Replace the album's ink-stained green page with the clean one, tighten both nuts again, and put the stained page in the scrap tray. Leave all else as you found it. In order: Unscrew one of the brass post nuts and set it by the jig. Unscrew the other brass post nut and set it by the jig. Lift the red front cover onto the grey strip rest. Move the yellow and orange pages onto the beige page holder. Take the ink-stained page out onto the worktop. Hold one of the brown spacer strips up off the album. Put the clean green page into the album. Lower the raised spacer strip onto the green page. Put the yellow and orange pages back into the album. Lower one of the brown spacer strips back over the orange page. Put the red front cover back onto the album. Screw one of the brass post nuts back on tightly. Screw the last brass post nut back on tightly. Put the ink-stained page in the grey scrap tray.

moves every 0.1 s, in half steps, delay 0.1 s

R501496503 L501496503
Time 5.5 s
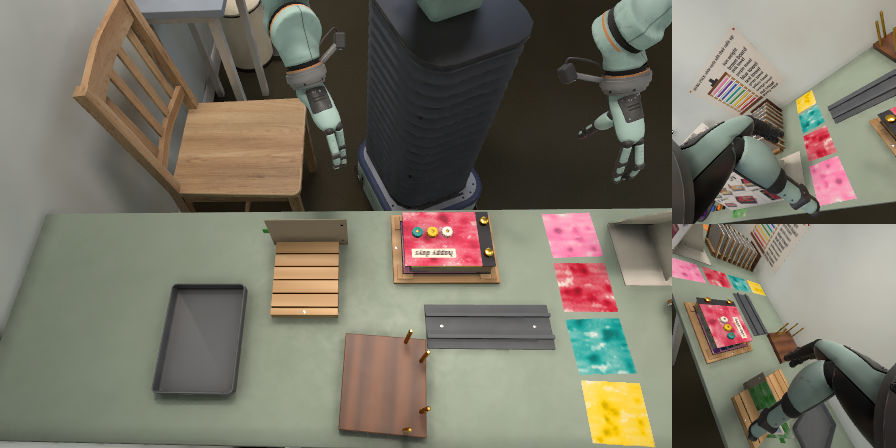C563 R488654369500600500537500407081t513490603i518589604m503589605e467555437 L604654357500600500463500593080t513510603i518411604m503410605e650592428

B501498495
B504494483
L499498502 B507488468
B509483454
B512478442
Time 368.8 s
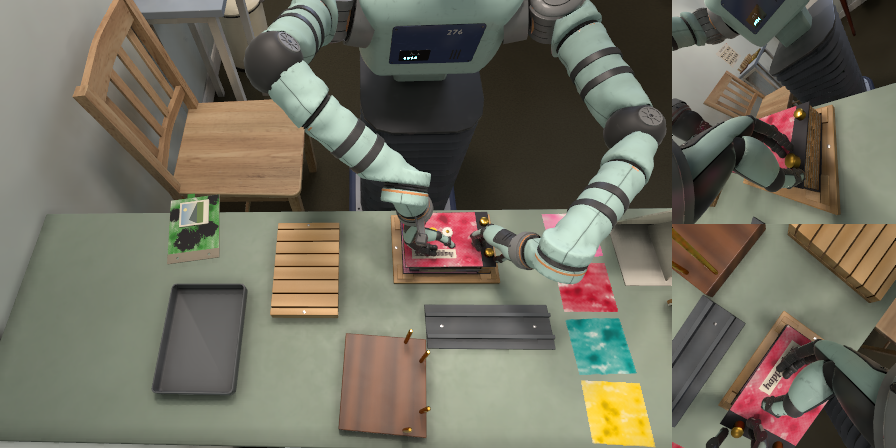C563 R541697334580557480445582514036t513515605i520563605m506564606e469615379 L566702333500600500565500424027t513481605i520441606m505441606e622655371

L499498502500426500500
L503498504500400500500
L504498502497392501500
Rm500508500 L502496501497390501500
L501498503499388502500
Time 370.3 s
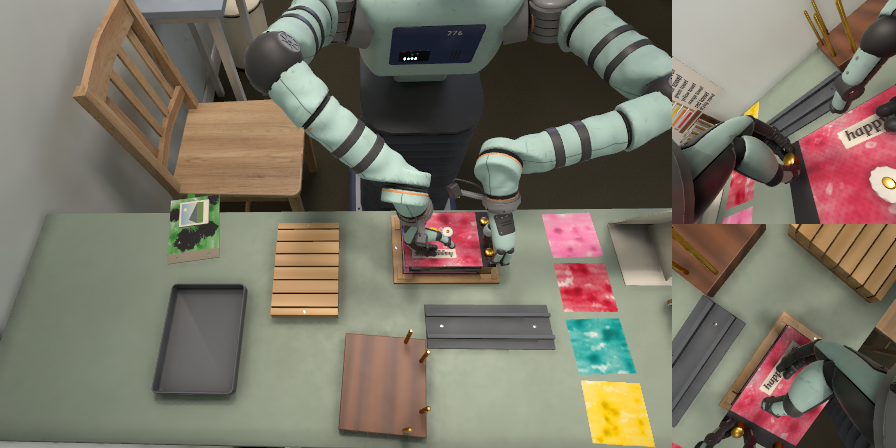C563 R541697334580557480445582514036t513515605i520563605m505563605e469616379 L566702333499600500466499594013t511474605i520448606m506449606e630639374

L499498502501582498500t502495498i499501499m500502498
L501498503500606500500t502490497i499503499m499503498e582530538
L501498503500610500500t502486496i499505498m499505497
Rm501508502 L501496503500610500500t500487496
L499498502502610501500
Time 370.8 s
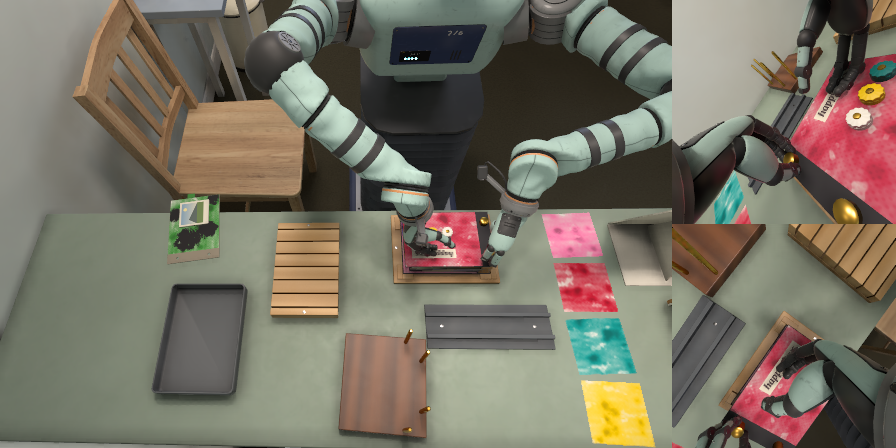C563 R541697334580557480445582514036t513515605i520563605m505564605e469616379 L566702333501600501543499590010t513472605i520449606m505450605e643643380

Rm501507501 L500496500501606503500i499506498
L498496499499602502500m500506497
L498496499499602502500
L498496499502608501500
L497496501502610501500
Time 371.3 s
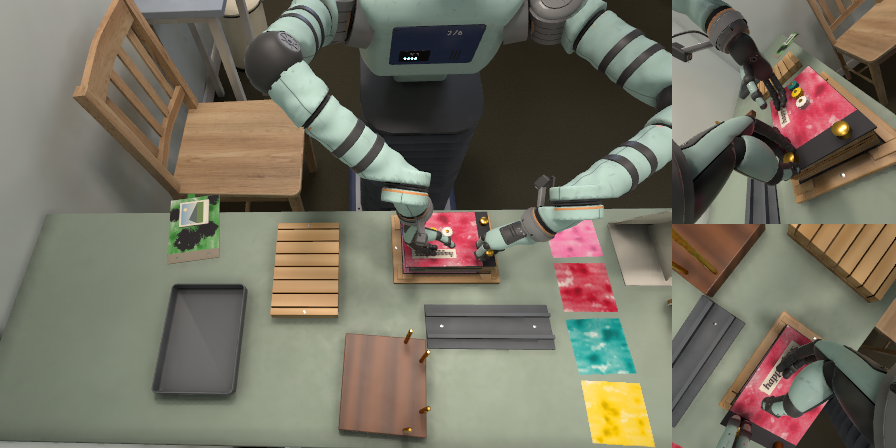C563 R541697334580557480445582514036t513515605i520563605m506564606e469616379 L566702333501600499599499513009t513471604i521449605m505450605e646649381

L496496503502610501500
L496494503502610501500
Rm500507501 L496494503500598500500t499493498i499504499m500503499
L496494503501558498500t500498500i500501500m500501500
L498494504501506498500t500501500i500499500m500499500
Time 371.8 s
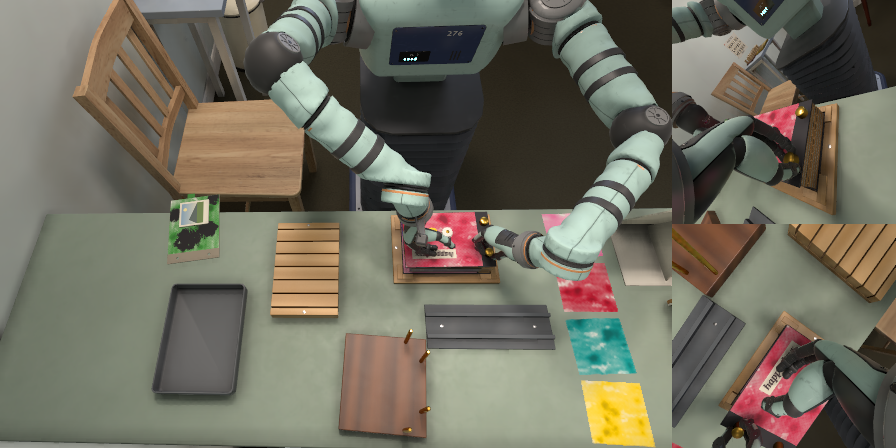C563 R541698334580557480445582514036t513515605i520563605m506563606e469615379 L566702333499600499568500427010t513472605i521449605m505450605e626656372

L498496504501450498500t500501500i500498500m500498500e536516517
L501496503498408499500t500501500i500498500m500498500
L501496503498392499500t500501500i500497500m500497500
Rm500507500 L501498503499390502500t500506499i500494500m500493500
L501500503499390502500t500507499
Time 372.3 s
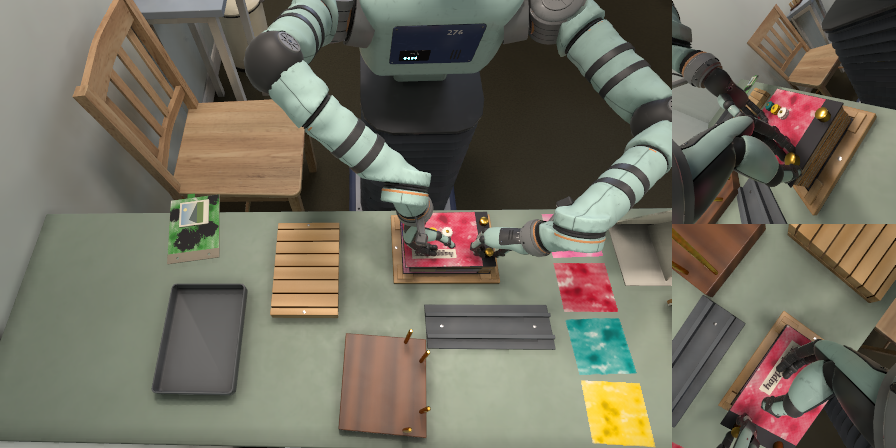C563 R541697334580557480445582514036t513515605i520563605m506564606e469615379 L566702333502600499599498484016t512475605i521446606m505447605e637657377

L499498502499390502500t500505500
L498498504499394502500t500502500i499498500
L498498504499396502500
L499498502499396502500m501500500
L497498501499394502500t500496500i500503500m501503500
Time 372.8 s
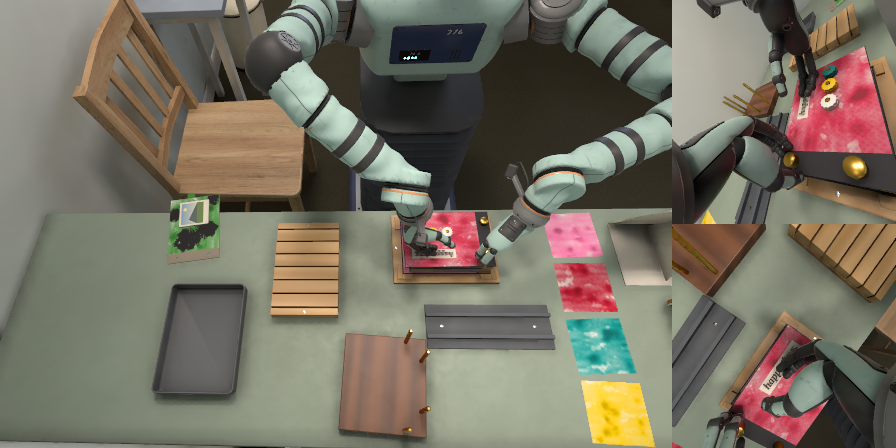C563 R541697334580557480445582514036t513515605i520563605m506563605e469616379 L566702333501600501565499576026t512480604i520441605m505441605e648648383

L497498501498392499500t500495500i500505500m500505500
L497498501498390499500t500495500i500506500m500505500e427478458
L499498502498390499500t500496500i500506500m500505500
Rm500507501 L500496500499404497500t500496500i500506500m500505500
L500496500499480497500t500496500i500506500m500505500
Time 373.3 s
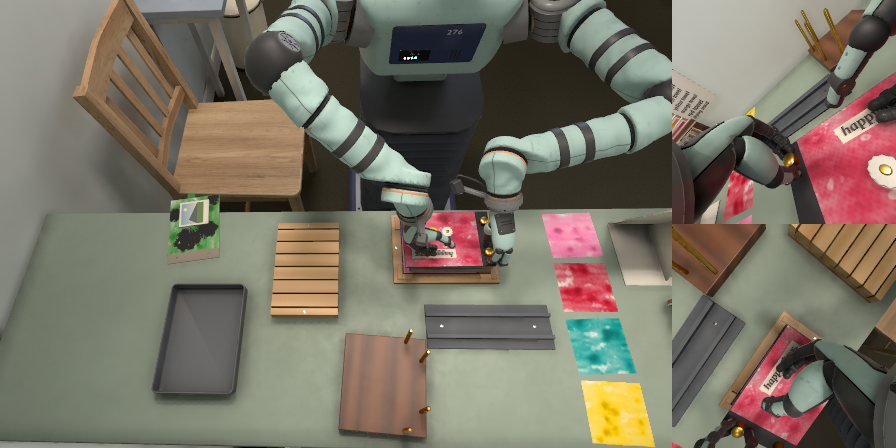C563 R541697334580557480445582514036t513515605i520563605m505563605e469616379 L566702333498600500471499596015t512475604i520448606m505447605e633643375

L499498502499564497500t501500500i500501500m500505500
Rm500508502 L504498502499602497500t501496499i500502499m500502499
L504498502498608499500t501491497i499504498m500503498
L501498503500610500500t500487496i499507497m500504497
L499498502500610500500
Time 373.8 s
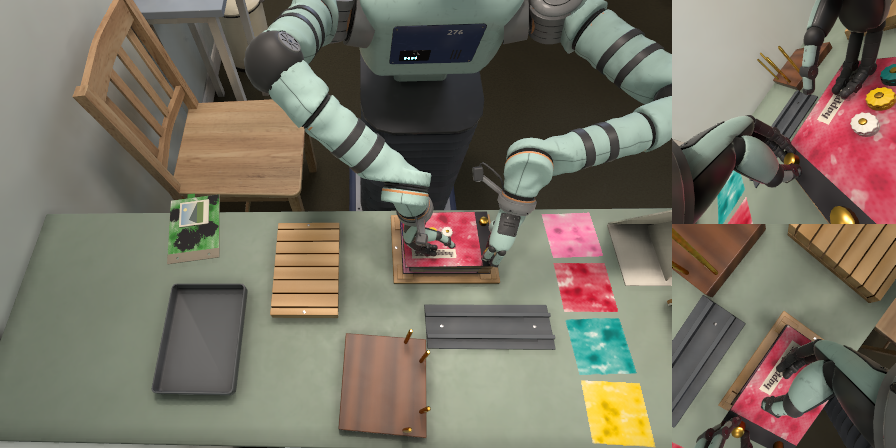C563 R541697334580557480445582514036t513515605i520563605m505564606e469615379 L566702333501600500535500594011t513473604i520449606m505450605e642647379

L500498500500608500500t500490497
L500496500502606501500
L501496498502606501500
Rm500507500 L498496499501608503500
L498496499501610503500
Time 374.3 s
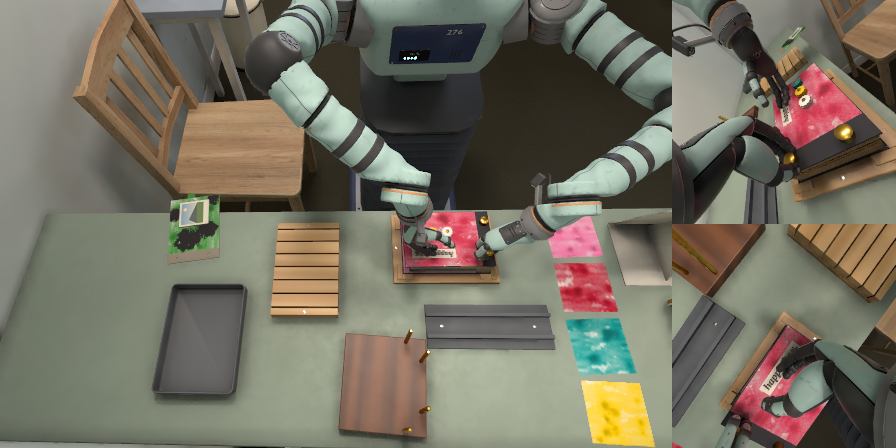C563 R541697334580557480445582514036t513515605i520563605m505564606e469615379 L566702333502600500598499520010t513472604i521450605m506450605e646652382

L499496502502610501500
L497496501501612498500
L497494501500606500500t500493498i498505499
Rm501507501 L496494503500570500500t500497499i499502499m500502499
L498494504501530498500t500501500i500499500m500499500
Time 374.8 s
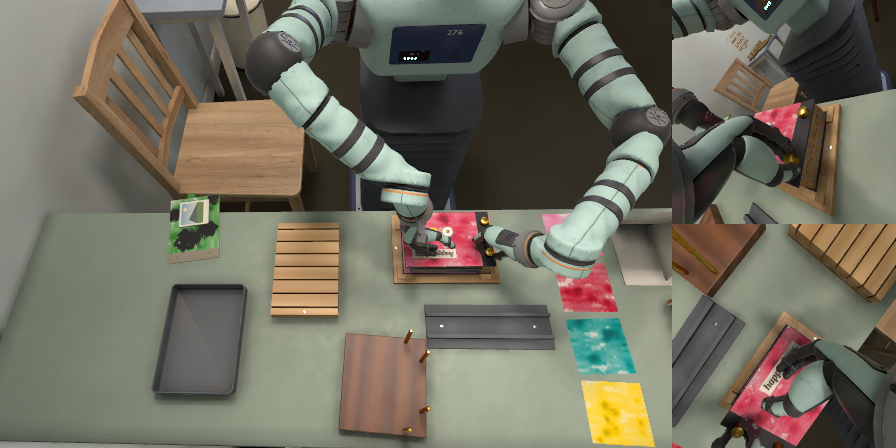C563 R541698334580557480445582514036t513515605i520563605m505563605e469615379 L566702333499600499571500429010t513473604i521449605m506450605e627657372

Rm501508501 Lt500501500
L499496502t500501500i500498500m500498500
Lt500502500i500498500m500497500
Lt500505500i500494500m500494500
Lt500506500i500494500m500494500
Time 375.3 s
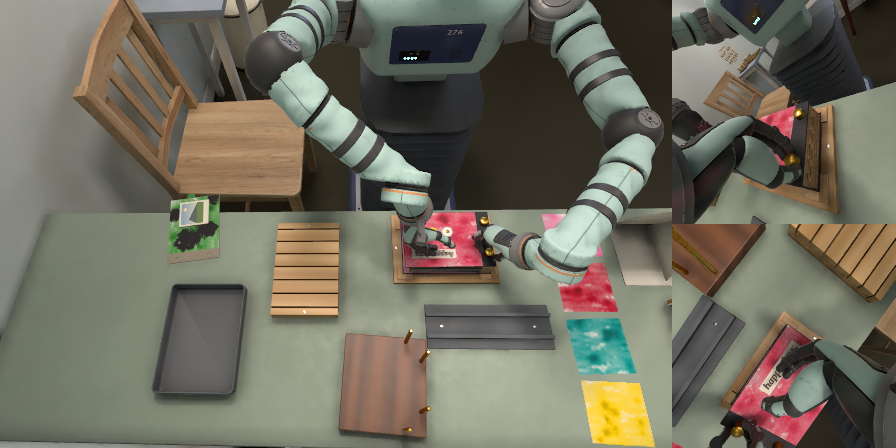C563 R541697334580557480445582514036t513515605i520563605m506563605e469615379 L566702333500600500565500424016t513475604i521447605m506446605e622656371

Lt500504500
L501498503500494500500i499498500
L501498503500458500500e535500511
Rm500508501 L499498502500416500500
L501496503499396502500
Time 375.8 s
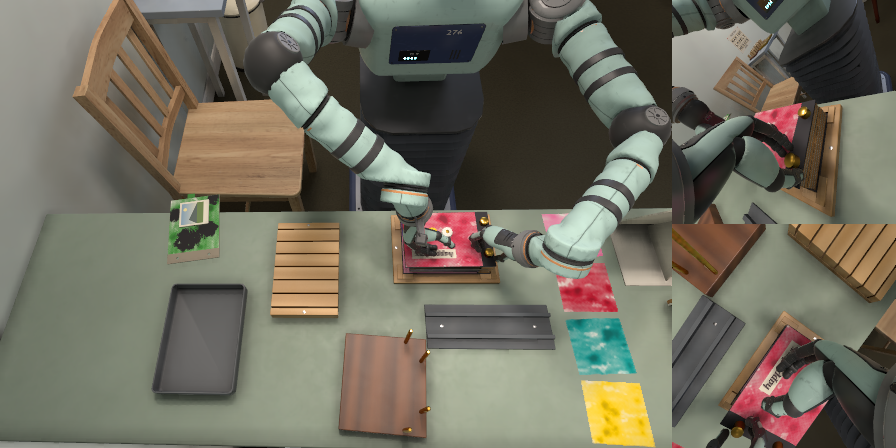C563 R541697334580557480445582514036t513515605i520563605m506563605e469615379 L566702333501600500581499441026t513480604i520441605m506441605e626656372

L501496503499390502500
L501498503499390502500e568472535
L499498502499390502500
L499498502499392502500
Rm499507501 L498498504499396502500
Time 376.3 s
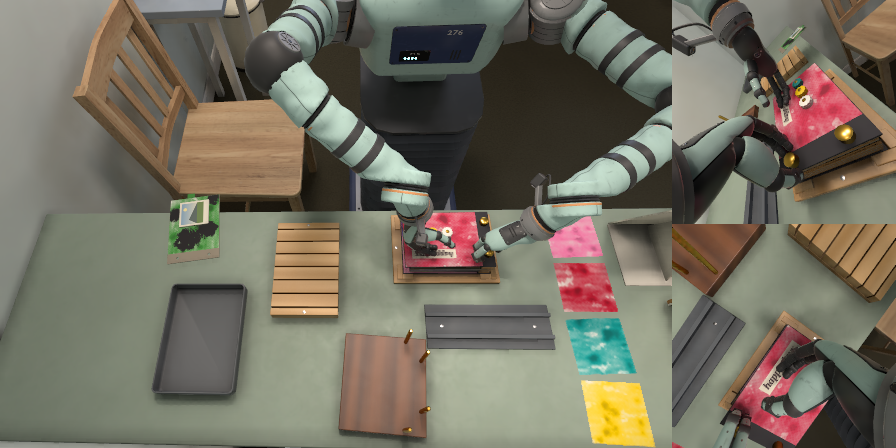C563 R541697334580557480445582514036t513515605i520563605m506564605e469616379 L566702333502600500592498539026t513480604i520442605m506441605e646650382

L498498504499396502500
L497496501497396501500t500499500i500501500m500501500
L497496501497394501500t500495500i500504500m500505500
L497498501498390499500
L497498501499390497500t500495500i500505500m500505500
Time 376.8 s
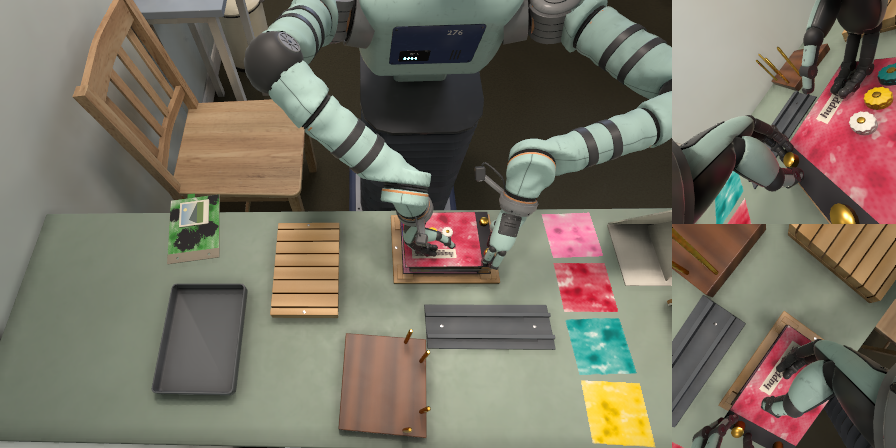C563 R541697334580557480445582514036t513515605i520563605m505564605e469616379 L566702333499600501517499599021t513478604i520444605m506444605e642643379

L499496502499392497500t500496500i500505500m500505500
Rm500507501 L499496502497456496500t500496500i500505500m500505500
L497496501499544497500t500498500i500505500m500505500
Rm501508501 L501498503500594500500t500499500i500502500m500501500
L503498504500608500500t500495498i500502499m499502498
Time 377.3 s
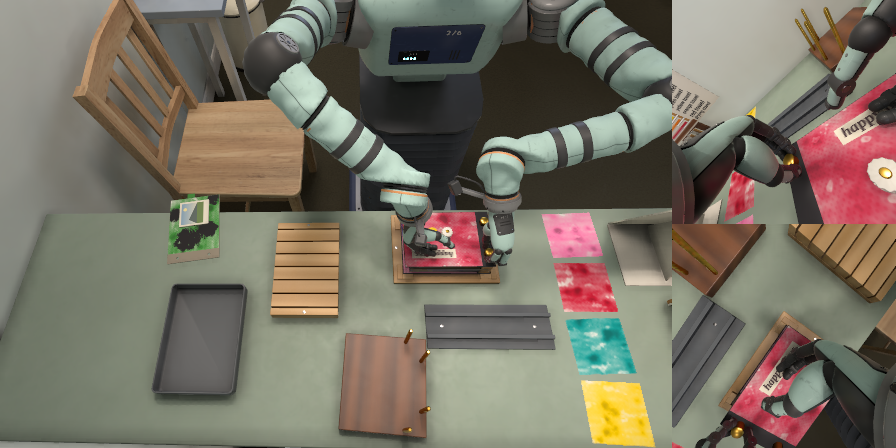C563 R541698334580557480445582514036t513515605i520563605m505563605e469616379 L566702333500600501488499599012t513474605i520450606m506449606e632641374

L501498503500610500500t500490497i499503498m499504498e564518537
Rm501507500 L499498502500610500500t500488496i499506497m499506497
L500498500500610500500t500490497
L501496498499606502500
L501496498501606503500i499505499m500506498
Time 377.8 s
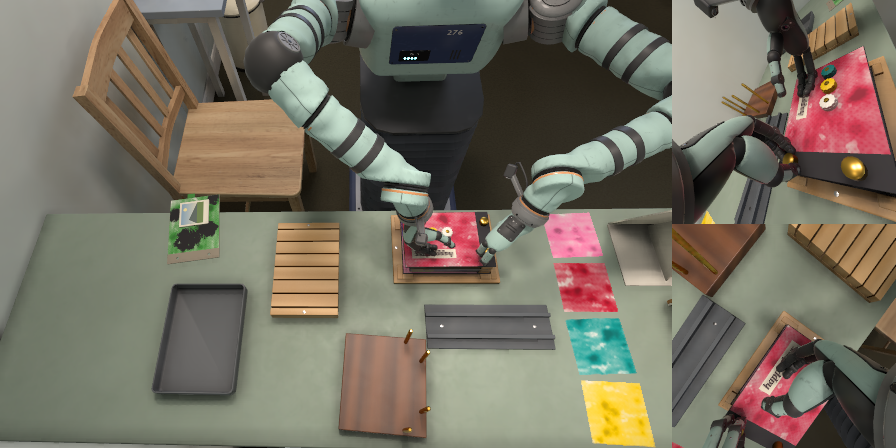C563 R541697334580557480445582514036t513515605i520563605m506563605e469616379 L566702333502600500579498561010t513472604i520450605m505449605e647646383

L498496499501608503500
L498496499501610503500
Rm500508501 L498496499502610501500
L497496501502610501500
L497496501502610501500
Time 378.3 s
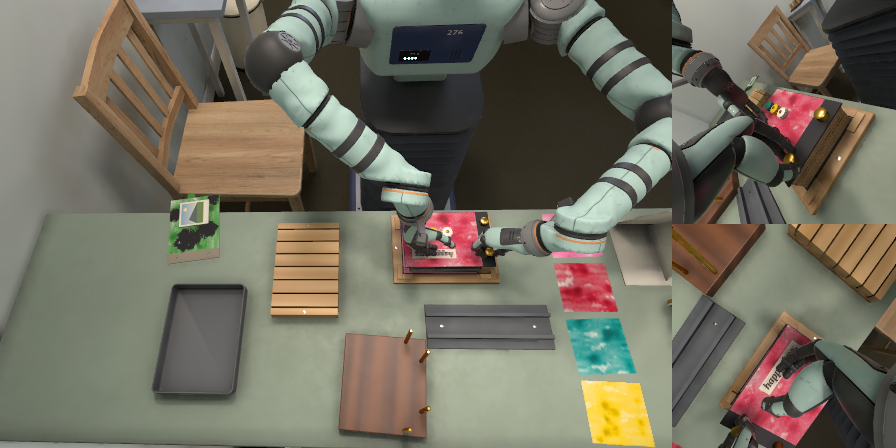C563 R541697334580557480445582514036t513515605i520563605m506563605e469616379 L566702333501600500593499464010t514472604i521449605m505449605e638655377

L497496501500582500500t500496499i499503499m500503499
Rm500508502 L496496503500540500500t500501500i500499500m500500499
L498496504501484498500i500499500m500499500
L499496502501430498500t500501500i500498500m500498500e557498520
L499496502498400499500t500501500i500497500m500497500
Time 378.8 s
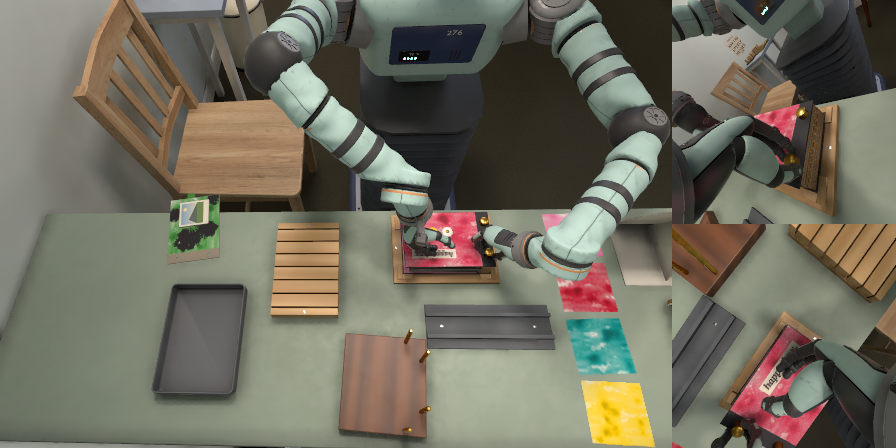C563 R541697334580557480445582514036t513515605i520563605m505564606e469615379 L566702333501600500577500437014t514474604i521448605m505448605e625656372

L501498503497392501500t500503500i500496500m500496500
Rm500507501 L501498503499390502500t499506500i500494500m500494500
L499498502499390502500t499505500
Rm500507500 L499498502499392502500t499503500
L498498504499394502500
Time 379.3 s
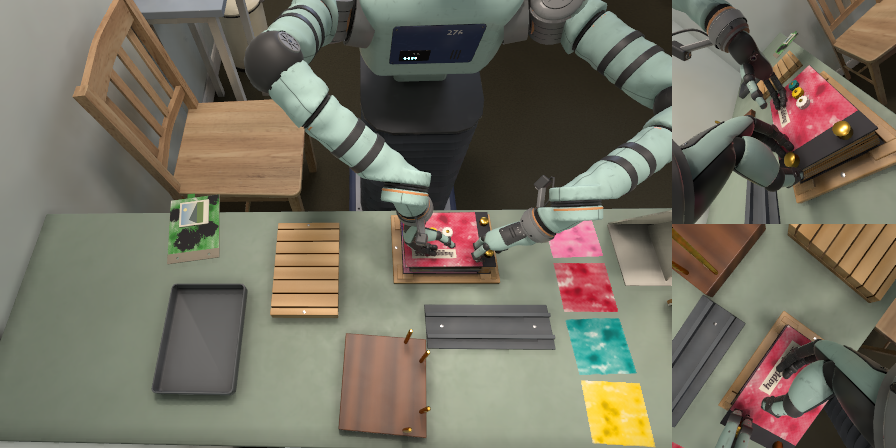C563 R541697334580557480445582514036t513515605i520563605m505564606e469616379 L566702333502600500594498533025t513480604i520442605m505442605e645650381

L498498504499396502500i499498500
Rm500507501 L496498503499396502500
L497498501497394501500t500494500i500505500m500505500
L498498499498392499500t500495500i500505500e438482463
L497498501498390499500t500495500i500505500m500505500
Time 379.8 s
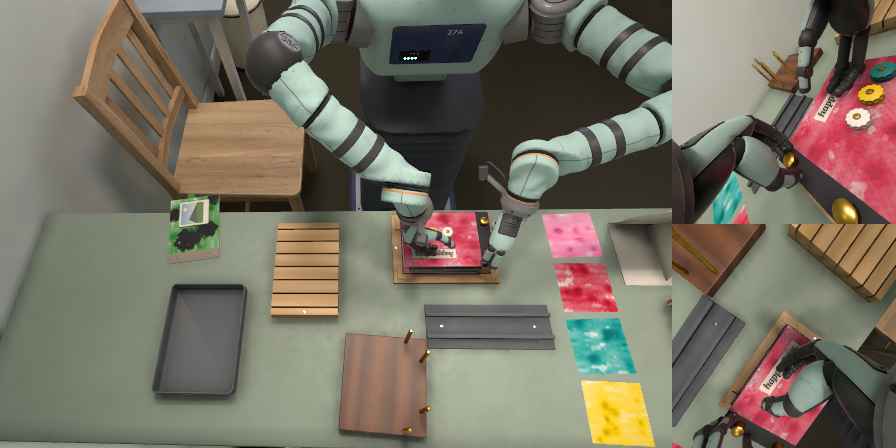C563 R541697334580557480445582514036t513515605i520563605m505564605e469616379 L566702333499600501523499597022t513478604i520443605m505443605e643643380

L499498502499390497500t500496500i500505500m500505500
L499496502499432497500t500496500i500505500m500505500
L499498502499518497500t500496500i500505500m500505500
L501498503499582497500t500501500i500506500m501500500
L504498502499606497500t500498499i500501499m501501499e576528535
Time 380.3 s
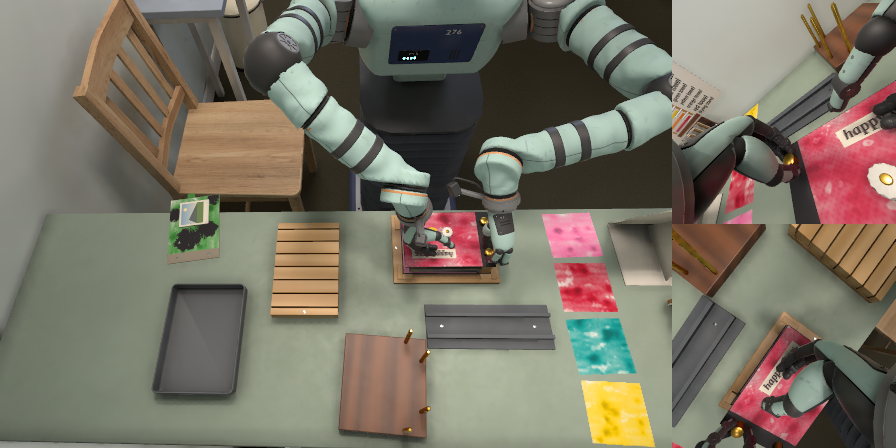C563 R541698334580557480445582514036t513515605i520563605m505563605e469615379 L566702333499600500482500598012t512474605i520449606m505449606e631639374

Rm500507500 L501498503501610498500t501493498i499503499m500504498
L499498502501612498500t501488497i499504498m499506498
L499498502502610501500t501488496i499506498m499507497
L500498500501604503500i499506498
Rm501507501 L500498500499602502500
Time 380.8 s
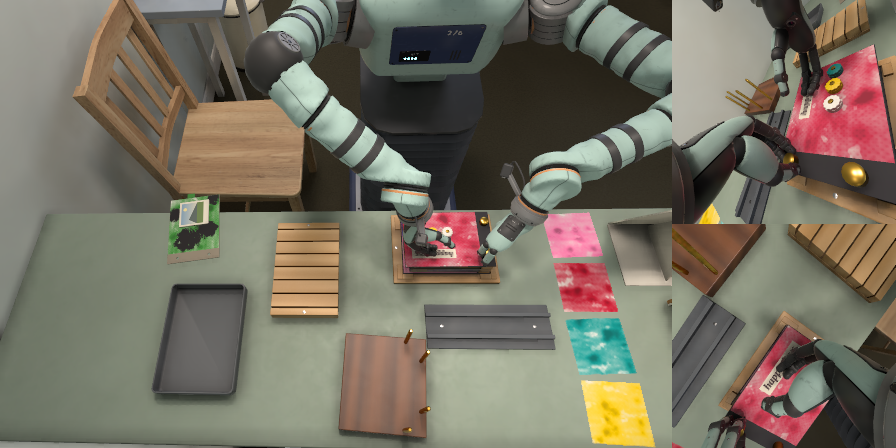C563 R541697334580557480445582514036t513515605i520563605m505563605e469616379 L566702333502600501575498566010t513472604i520450605m505449605e647644382

L498496499499604502500
L498496499502608501500t500489497
L498496499502610501500
Rm500508502 L497496501502612501500
L496496503502612501500
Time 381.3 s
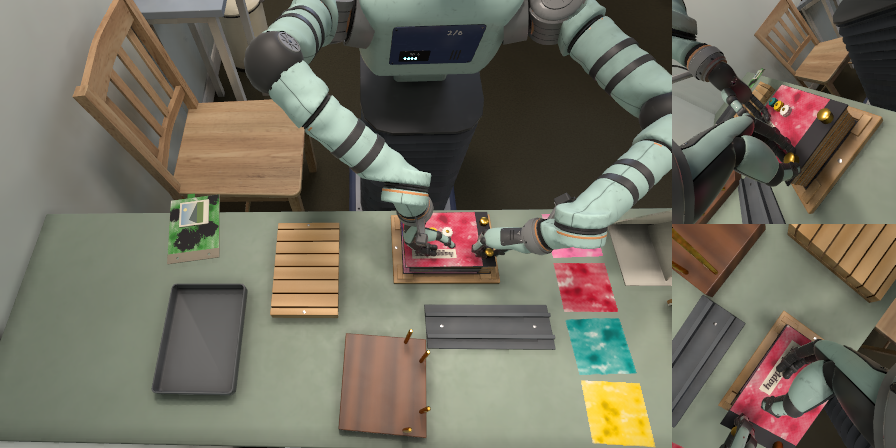C563 R541697334580557480445582514036t513515605i520563605m506563605e469616379 L566702333501600500596499472010t514472604i520449605m505450605e639653378

L496496503500598500500t499493498i499504499m500503499
L497496501500556500500t498498500i500501500m500501500
L499496502500520500500t498501500i500499500m500499500
Lt498501500i500499500m500498500
Lt498502500i500498500m500497500
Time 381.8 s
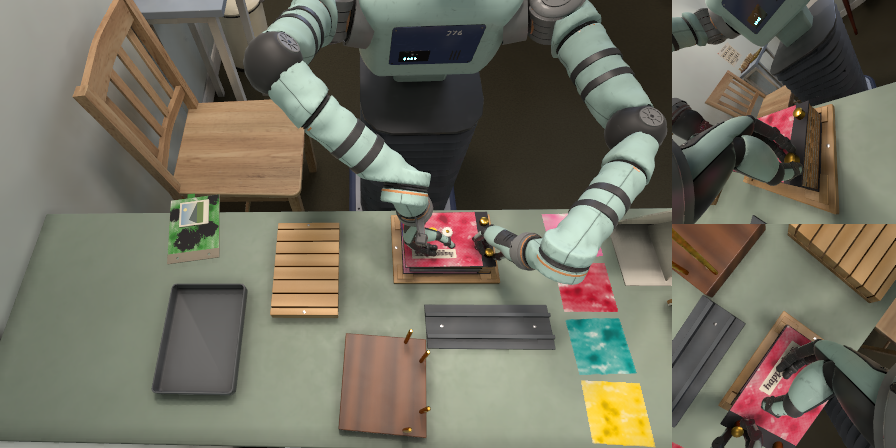C563 R541697334580557480445582514036t513515605i520563605m505564606e469615379 L566702333499600500566500425012t515474605i521448606m504449605e623655371

Rm500507500 Lt499502500i500497500m500497500
Lt499506500i500493500m500493500
Li500495500
Lm501496500
Lt499501499
L499498502500476500500
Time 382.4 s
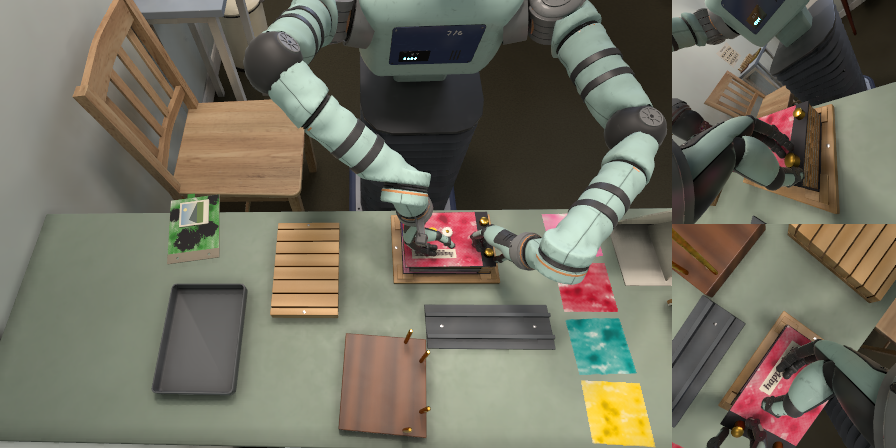C563 R541697334580557480445582514036t513515605i520563605m505563605e469616379 L566702333500600500566500424025t514480605i521442606m505442605e623655371

L498498504501432498500t499500500
L501498503498402499500
Rm501508501 L504498502497392501500
L502498501499388502500
L501498503499390502500i499499499
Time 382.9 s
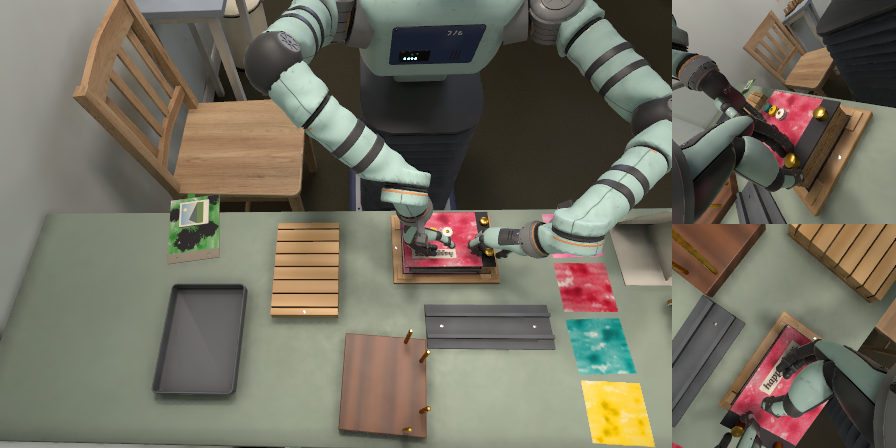C563 R541697334580557480445582514036t513515605i520563605m505563605e469616379 L566702333501600499598498480026t513480605i521442606m505442605e639655377

L499498502499392502500
L498500504499394502500
L497498505499396502500
L498498504499396502500
Rm500507502 L497498501497394501500t500495500i500503501m500504501e459484474
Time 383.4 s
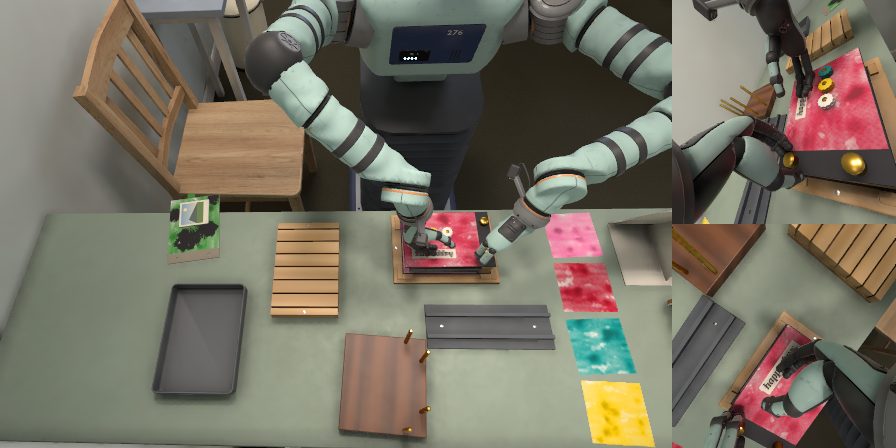C563 R541697334580557480445582514036t513515605i520563605m506564605e469616379 L566702333501600501569499573026t513480605i520441605m505442605e647645383

L497498501497390501500t501494500m500505500
Rm499507501 L497498501498388499500t501494500i500504500m500505500
L498498499499390497500t500495500i500506500m500506500
L500498500497424496500t500495500i500506500m500505500
L499498502497508496500t500499500m500505500
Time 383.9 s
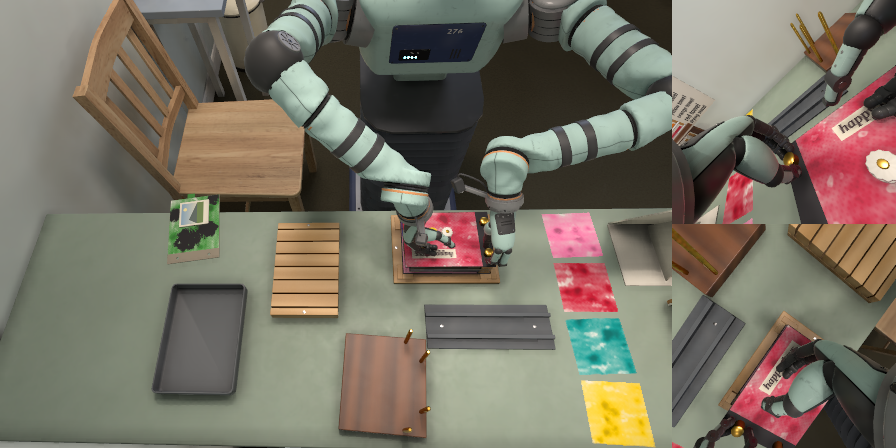C563 R541697334580557480445582514036t513515605i520563605m505564606e469615379 L566702333499600501473499596015t512474605i520445605m505447605e631639374

L501498503501580498500t501500500i500506500m500500499e564526524
L504498502500606500500t501495499i500502499m500503499
L501498503500610500500t501489497i499505498m500505498
L499500502500610500500t501484495i499506497m500507497
L499498502500610500500t500484494i499508497m499508496
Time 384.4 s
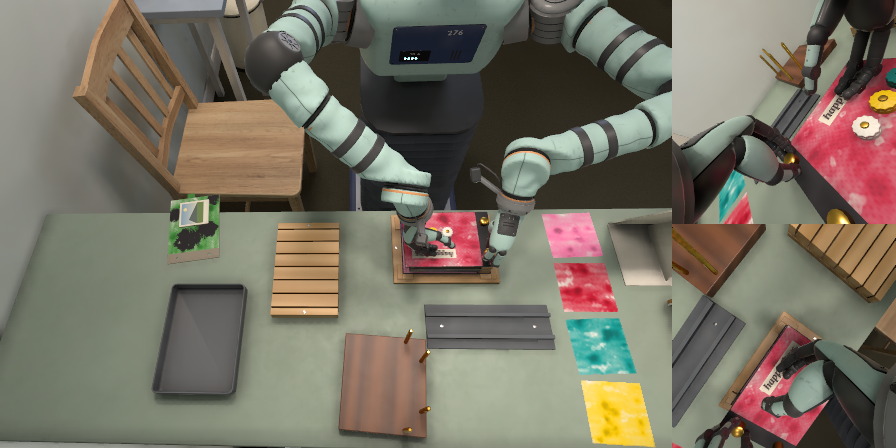C563 R541697334580557480445582514036t513515605i520563605m505564606e469616379 L566702333501600501531499595011t514473605i520449606m505449606e642643379

Rm501507501 L499498502499606502500t498485495
L500498500501602503500t496486495
L498496499501604503500t494487495
L496496500501608503500
L497496501500610500500
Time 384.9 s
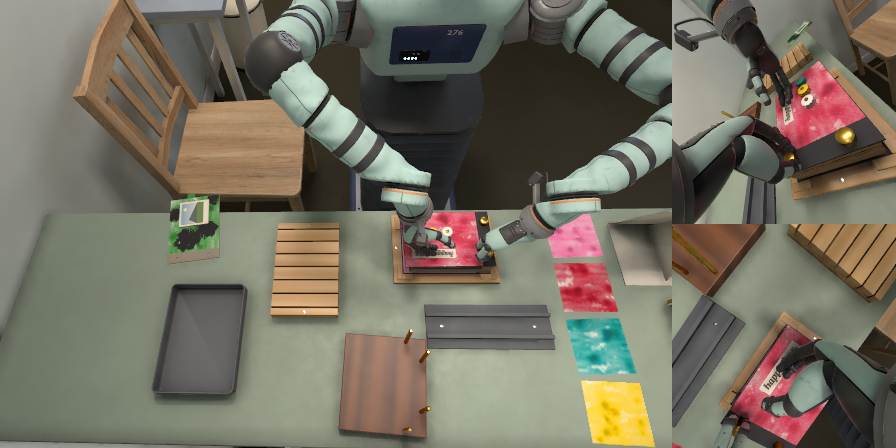C563 R541697334580557480445582514036t513515605i520563605m505564606e469616379 L566702333501600500597499525008t517471604i520449605m504451605e646649382

L496496503500610500500t492486495m501503499
Rm501507500 L495496504500612500500t489486495m501501500
L497496505501602498500t495490497i499507498
L499496506499562497500t504498499i499502499m500498500
L501496507499524497500t509502501i500499500m500497500
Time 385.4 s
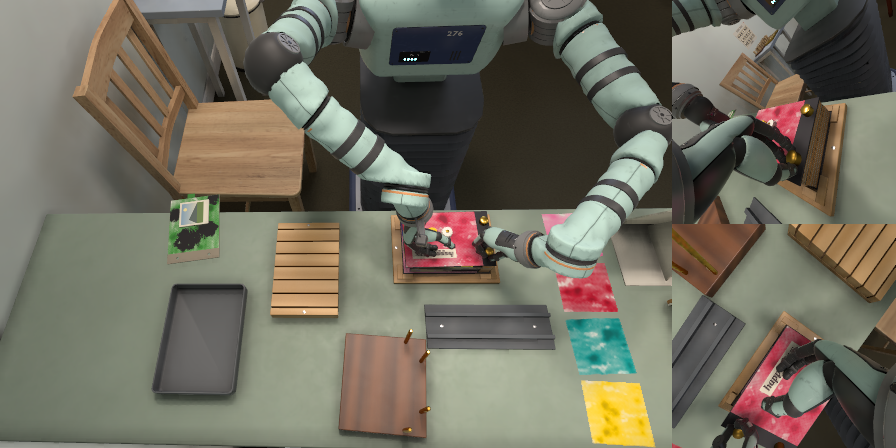C563 R541698334580557480445582514036t513515605i520563605m505562605e469615379 L566702332499600500573501432005t508469604i521448606m505456603e626656372

Rm501509501 L504496506499506497500t509503500i500498500m500497500
Lt507501500i500497500m499497500
Lt505501500i500497500m499496501
Rm500508502 Lt501505500i500494500m499491501
Lt498506500i500496500m501489502
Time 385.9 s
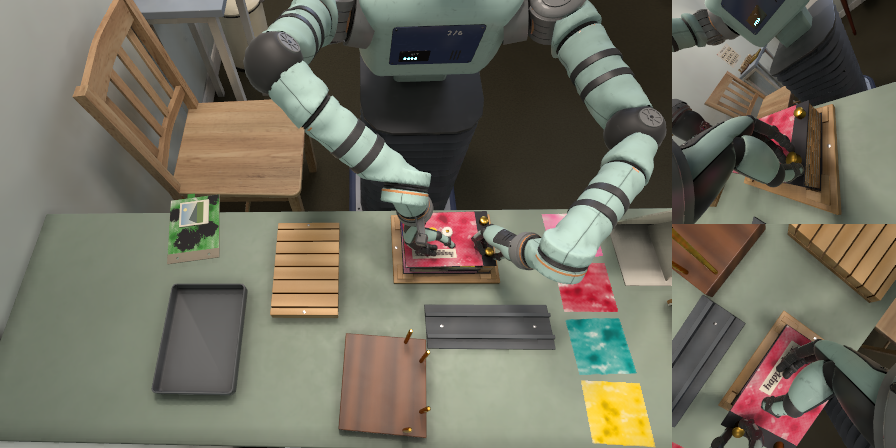C563 R541697334580557480445582514036t513515605i520563605m506563605e469615379 L566702333499600500565500424014t516475605i521445606m504451604e623655371

Lt497505500m501492501
Lt497502500
Lm501499500
L499498502500478500500t498500500i499501500m501500500
L501498503500438500500
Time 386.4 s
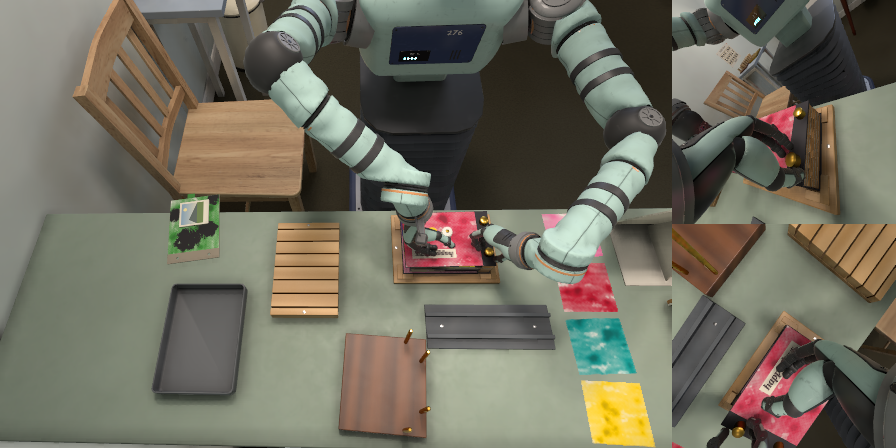C563 R541697334580557480445582514036t513515605i520563605m506564606e469615379 L566702333500600500565500424026t514480605i521441606m505441605e623655371

L503500504500410500500
L504498502500402500500
Rm500508500 L502498501499400502500t500494500i500506500m500505500
L501498503499400502500e560472533
L501498503499400502500t500494500i500506500m500505500
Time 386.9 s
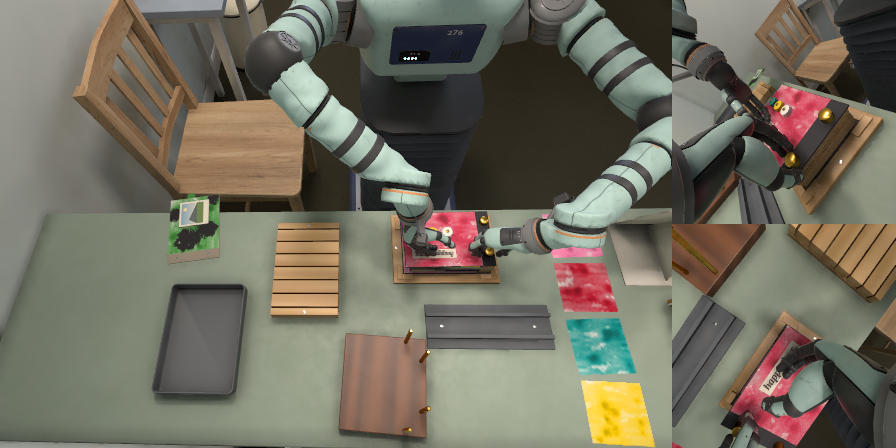C563 R541697334580557480445582514036t513515605i520563605m506564606e469616379 L566702333501600500600499492024t513479605i520443606m505442605e641655379

Rm499507501 L501500503499400502500t500495500i500506500m500505500
L499498502499424502500t500495500i500506500m500505500
L499498502499466502500t500499500i500500499m500505500
L501500503500512500500t501497499i500503499m500501500
L501500503501560498500t502491497i499505498m500502498
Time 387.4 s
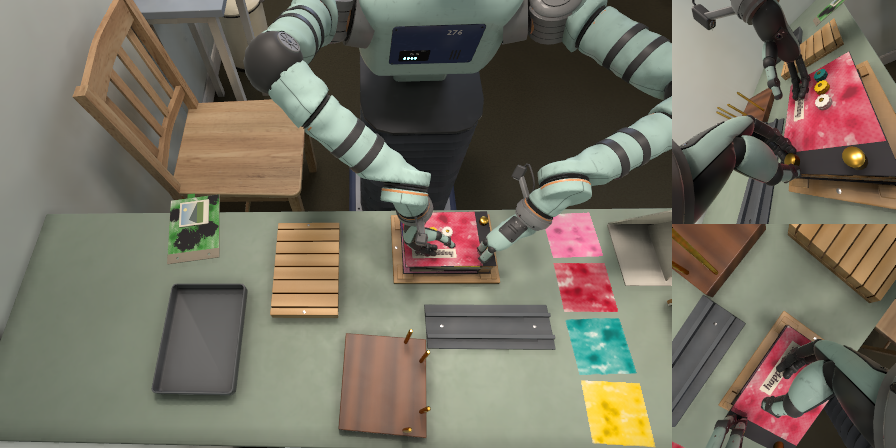C563 R541697334580557480445582514036t513515605i520563605m505564605e469616379 L566702333500600500580500560012t511474605i520450606m505449606e648646383

Rm500507501 L500498500500588500500t502486496i498509498m500505497
L499498502499598502500t502484495i498510497m499507497
L498498504500600500500t500485495m499506498
Rm501507501 L498498504500600500500t497486495i498511496m500505498
L498498504500600500500
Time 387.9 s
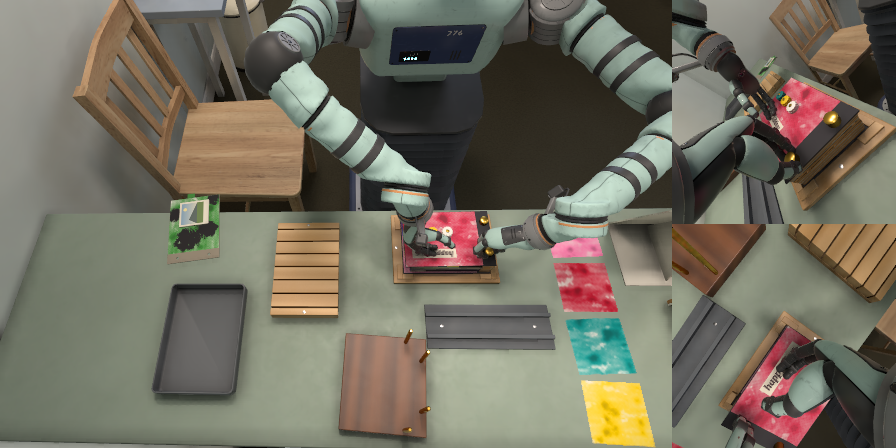C563 R541697334580557480445582514036t513515605i520563605m505563605e469616379 L567702333500600500599500489009t516472605i520449606m505450605e641654379

L498498504501600498500t496487495
Rm501508501 L499496502499578497500t496493498i499505499m500502499
L500496504498540499500t498499500i501500500m500499500
Lt499501500i501498500m499498500
Lt499501500i501498500
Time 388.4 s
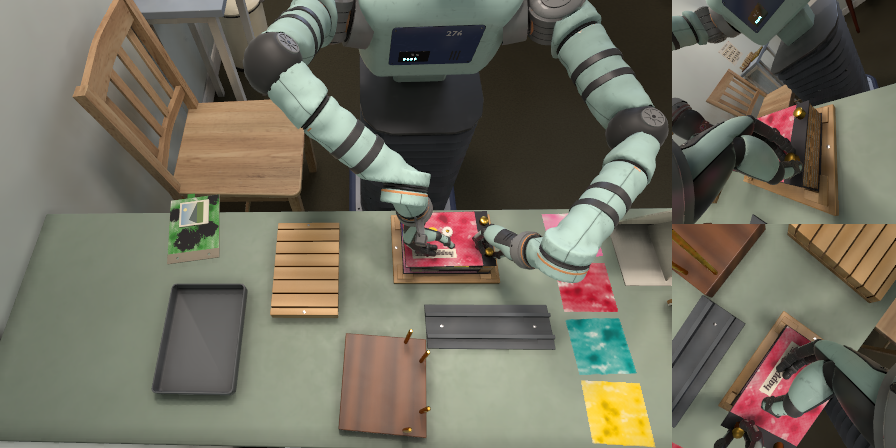C563 R541697334580557480445582514036t513515605i520563605m505563605e469615379 L566702333499600500566500425009t517472605i520449606m505451605e624656371

Lt499502499i500497500m500497500
Lt499502500i500497500m500497500
Lt498507499i500491499m501492500
Lt497507500i499493500m501494501
Lt497504500i499496500m501496500
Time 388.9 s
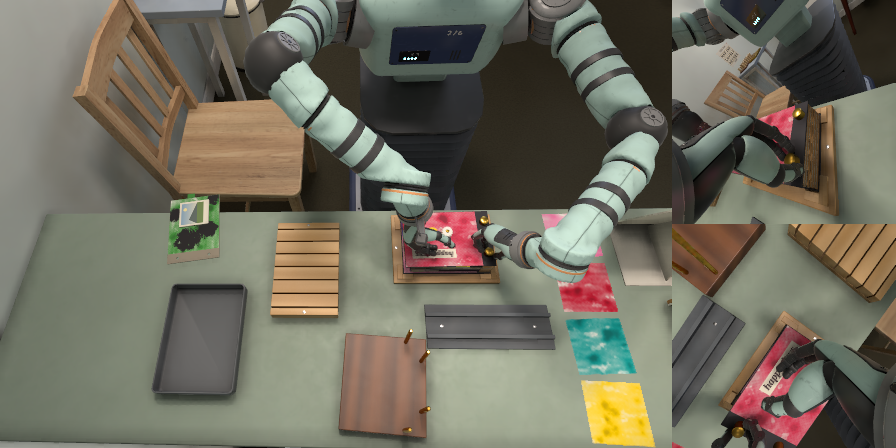C563 R541697334580557480445582514036t513515605i520563605m506563605e469616379 L566702333500600499566500425018t516476605i521445606m504445605e624656371

hold
R496490503m500508501 L500488500i500501500
R492476503i500501500 L500476500t499500500m500499500
R474460502498498499500 L504460505500494500500t499502500i500498500m500498500
R453448505499496497500t500499500i500501500m500498499 L512448511500486500500t499501500i500499500m500499500
